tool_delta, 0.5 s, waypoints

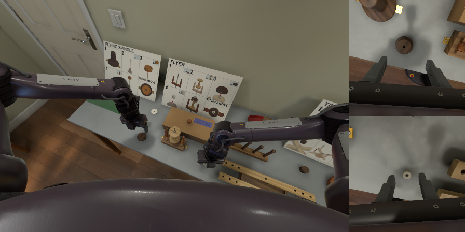R 161 709 172, 0 100 0, 100 0 -6, 44. L -185 633 322, 0 100 0, 98 0 -22, 74. Base. Head 3 57. Camera 750, 0 84 54, 100 0 0

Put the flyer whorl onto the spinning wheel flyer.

R500500500 L500492581500500499500 B500500500
